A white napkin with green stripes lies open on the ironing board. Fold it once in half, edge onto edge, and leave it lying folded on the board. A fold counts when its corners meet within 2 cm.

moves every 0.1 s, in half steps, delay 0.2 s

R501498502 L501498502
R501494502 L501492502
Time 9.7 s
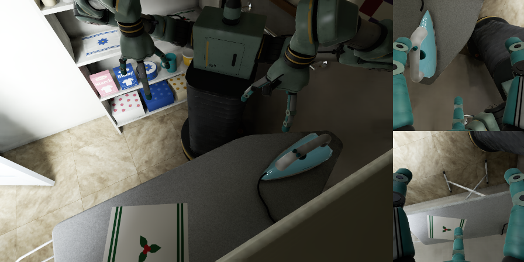C558 R460606366500600500595500468142t500418647i571541647m429541647e417575413 L555606337500600500405500531142t500582647i571459647m429459647e618573353

R501482502e501484498 L501482502e498484499
R501464504e501468498 L501464504e497466497
R501444504e501450498 L501446504e496450499
R501434504e504440499 L501434504e494440502
R501434502e506438498 L501432502e494440502
R501438502e503442497 L501438502e496442499
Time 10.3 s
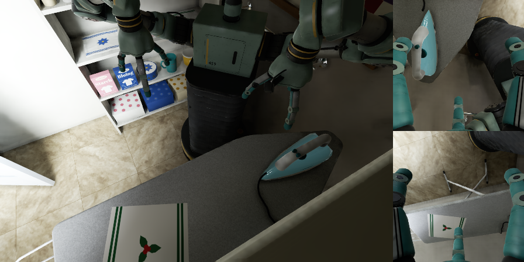C558 R460601366500600500595500468142t500418647i571541647m429541647e417571413 L555601337500600500405500531142t500582647i571459647m429459647e618568354

R501442502e501444496 L501442502e495446497
R501442502e501444498 L501442502e497444497
R501442502e501444498 L501442502e497444497
R501444504e499446496 L501444504e497446497
R501454504e496456493 L501454504e500454492
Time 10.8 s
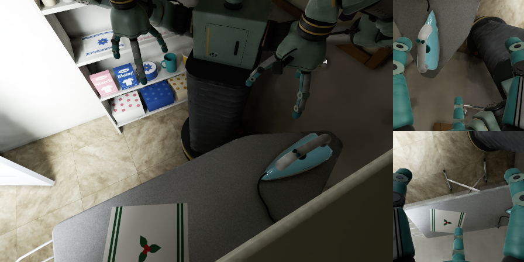C558 R460589366500600500595500468142t500418647i571541647m429541647e418559413 L555589337500600500405500532142t500582647i571459647m429459647e617557354

R501470504 Le500470492
L501486502
hold
hold
hold
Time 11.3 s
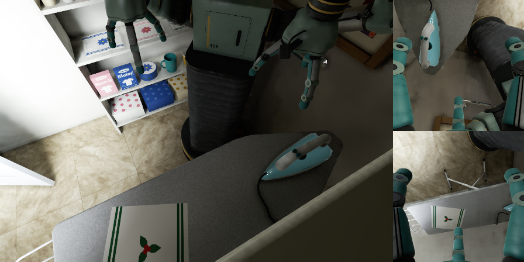C558 R460581366500600500595500468142t500418647i571541647m429541647e417551413 L555581337500600500405500531142t500582647i571459647m429459647e618548353

hold
hold
R503510466491502498500 L484508479501494510500
R507524426481504499500 L470518456501488518500
R509538394474506497500 L456530437503484526500
R509546380472508497500 L454538428503482528500
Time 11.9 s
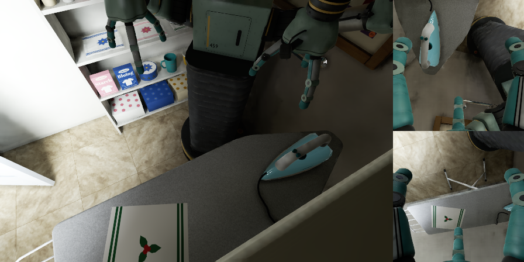C558 R460581365500600499595499468142t500418647i571541647m429541647e417551413 L554581337499600500405499531142t500582647i571459647m429459647e618548353

R509550380472508495500 L452542428503482528500
R510552383470508498500 L453544432502480529500
R510556385470508498500 L453546434501482527500
R511560387472506497500 L453550434501482527500
R510568385474506497500 L453554432503484526500
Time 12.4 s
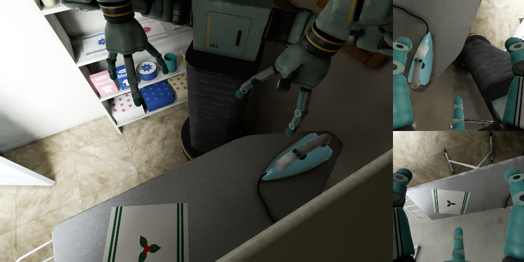C558 R461590341502598482593492464142t500418647i571541647m429541647e419561402 L544589323481598502404481519142t500582647i571459647m429459647e615559345

R508572384474506497500 L453560432502484524500
R508578384474506497500 L453564432502484522500
R509580386476506496500 L453566434502486522500
R508586390479506497500 L454570436501486520500
R509588394481504497500 L454572438501488518500
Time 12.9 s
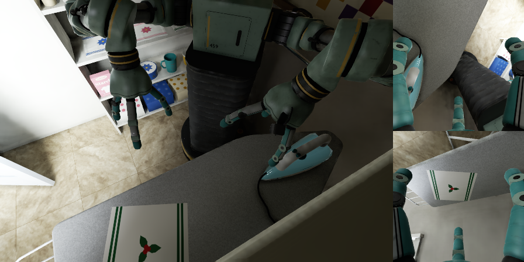C558 R463604317502594465591484462142t500418647i571541647m429541647e423574391 L534600309464593500407464507142t500582647i571459647m429459647e613572339

R508592400481504499500 L457574441500488516500
R507592405483504498500 L458576445500490515500
R508594413485504500500 L462576450500492515500
R505594420487504499500 L465576456499492513500
R505592426487502499500 L468574459499494511500
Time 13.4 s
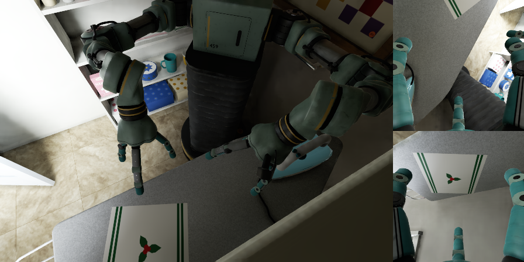C558 R465622295503588453590477462142t500418647i571541647m429541647e430589382 L525615295453588498412453499142t500582647i571459647m429459647e608585335

R505590432489502499500 L471574462498494509500
R504588439489502499500 L474572466500494508500
R503586443 L475570467
R502584448494502500500 L476568471500496506500
R504578453494502500500 L478564473
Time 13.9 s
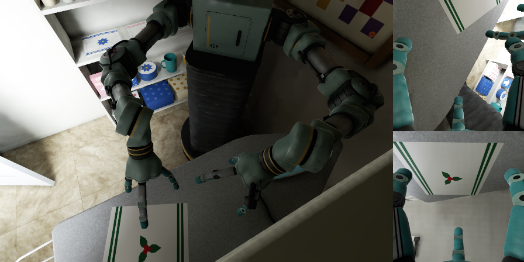C558 R466641279503585447589473462142t500418647i571541647m429541647e439602376 L519630286447585496415447495142t500582647i571459647m429459647e603596333

R502556470 L485546483499498504500
hold
hold
R499498504 L499498504
hold
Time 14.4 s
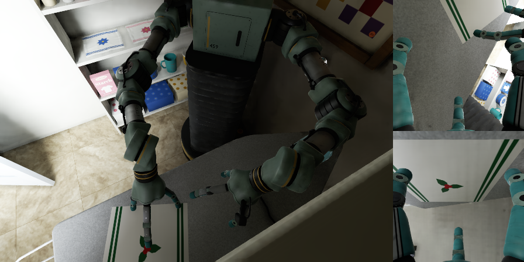C558 R467655270502583444588472462142t500418647i571541647m429541647e448610372 L515642281444583495417444494142t500582647i571459647m429459647e598604332

hold
hold
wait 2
R500494506 L500494506
R500492508
hold
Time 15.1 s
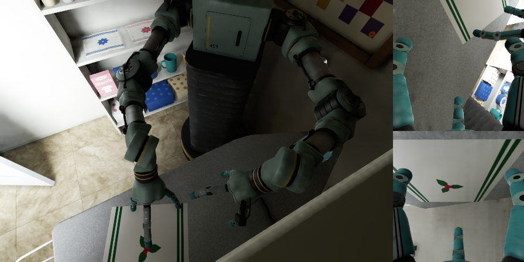C558 R467655270502583444588472462142t500418647i571541647m429541647e449611372 L515642281444583495418444494142t500582647i571459647m429459647e598604332

L499494504
hold
hold
hold
R497514505
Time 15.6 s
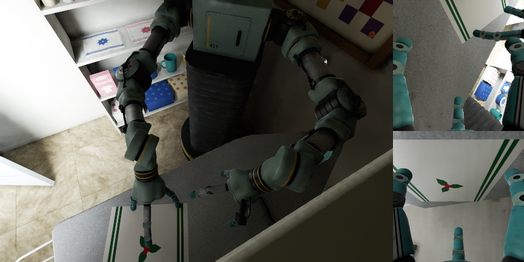C558 R467655270502583444588472462142t500418647i571541647m429541647e448610372 L515642281444583495418444494142t500582647i571459647m429459647e599604332

R495532505
R495546505
R497546503
R497540505
R499532504 L499498504
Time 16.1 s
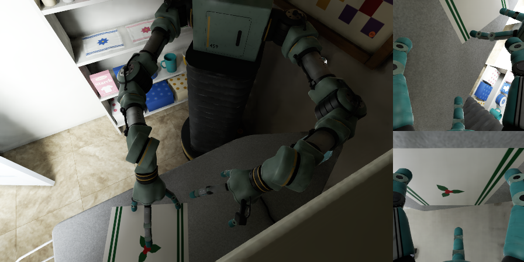C558 R466660270502583444588472462142t500418647i571541647m429541647e448613372 L515642281444583495418444494142t500582647i571459647m429459647e599604332

hold
hold
hold
R499506504
hold
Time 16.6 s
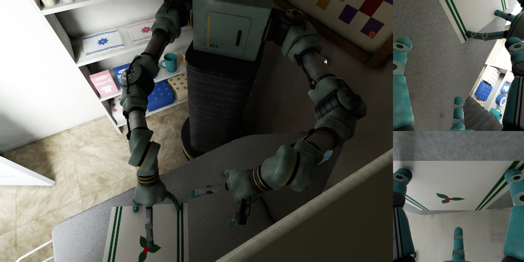C558 R466664270502583444588472462142t500418647i570542647m429541647e449616373 L515642281444583495418444494142t500582647i571459647m429459647e599604332

Ri501499500
R503504512500500500500
R507502527500498500500
R514500546i502498500
R518500566500496500500i503498499
R522500575i504498499
R523502577500494500500i504498499
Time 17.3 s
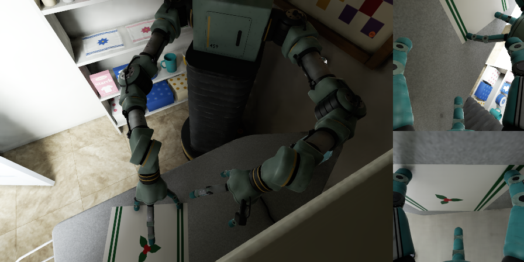C558 R467665272502583444589472463142t500418647i569542647m429541647e446617374 L515642281444583495418444494142t500582647i571459647m429459647e599604332

R521502571i504498499
R518502559
R513492542500496500500i504498499
R507476525
R504468514
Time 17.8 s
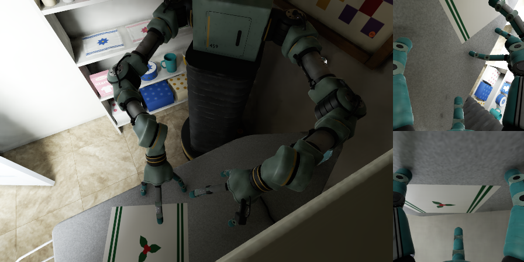C558 R471664286504583444589472465142t500418647i570541647m429541647e435620381 L515642281444583495418444494142t500582647i571459647m429459647e599604332

R500470506i500501500
Ri498501500
Ri498501501
hold
R501496502i499501500
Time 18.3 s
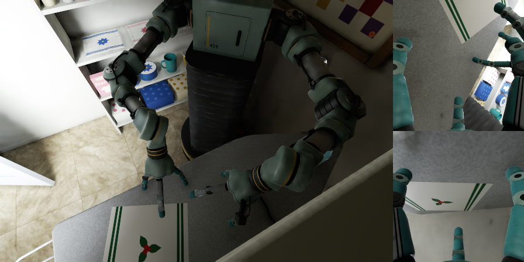C558 R472661288505583444590472466142t500418647i573540646m429541647e432618382 L514642281444583495417444494142t500582647i571459647m429459647e599604332

hold
hold
hold
R501498502
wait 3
R483480529514508498500t500504500i496498500m503498500 L490496509498514492500
R463462556527516499500t500512500i489494500m510494500 L479496516493526483500
R446450577537522498500t500512500i489494500m510494500 L469496523492538477500
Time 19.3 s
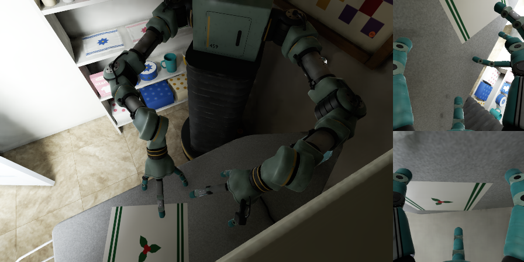C558 R472661288505583444590472466142t500418647i571541646m429541647e433618382 L515642281444583495417444494142t500582647i571459647m429459647e599604332

R440456585543522497500t500510500i490494500m509495500 L466498526489542474500
R439464587545522496500t500507500i490494500m509495500 L466500526489544474500
R441470587545522496500t500505500i490494500m509495500 L467502523489546474500
R442476584545524496500t500505500i490494500m509495500 L467504523491544473500
R442480584545524496500t500506500i490494500m509495500 L467506525491544473500
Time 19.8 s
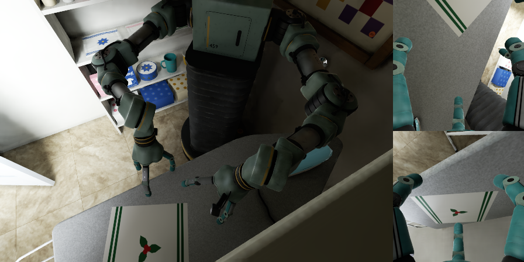C558 R462653303500594466583481448114t500434647i555532647m443533647e427607384 L509642285457590503412458519142t500582647i571459647m429459647e588598331

R443484582543524497500t500507500i490494500m509495500 L467508525491544473500
R447488579541522497500t500508500i490494500m510495500 L468510527489544476500
R461492556529516498500t500508500i490494500m510494500 L467514525489544476500
Rt500509500i490494500m510494500 L468520527489544476500
R493496514t500509500i490494500m510494500 L469528525491544473500
